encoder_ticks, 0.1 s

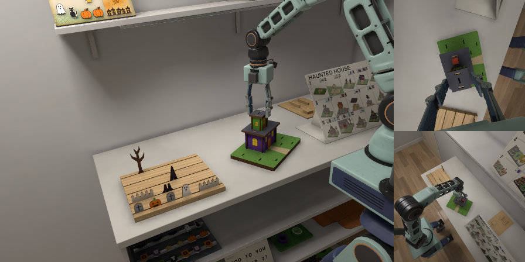R joints -25 24 -12 101 6 56 73, 496 129 180, 0 0 -100, -89 -46 0, 65. Torso joints 388. Base. Camera -416 768 650, 83 -33 -44, -41 -90 -10
1767,2321,1917,3194,2111,2684,2883,65,388,0,0,2048

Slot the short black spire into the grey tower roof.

1767,2321,1916,3194,2111,2684,2884,66,388,0,0,2048
